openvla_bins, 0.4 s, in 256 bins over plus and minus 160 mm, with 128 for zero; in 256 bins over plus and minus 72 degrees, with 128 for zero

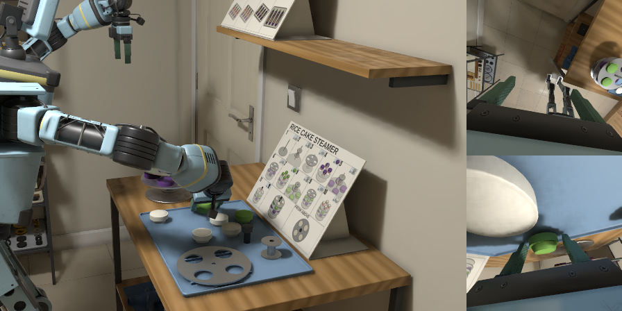R -88 158 1730, -23 48 84, -95 7 -30, 69. L -417 -368 2079, -2 95 32, 48 29 -83, 110. Base. Camera 725, 2 -95 -32

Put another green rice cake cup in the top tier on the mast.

128 128 128 128 128 128 110 128 128 128 128 128 128 255 128 128 128
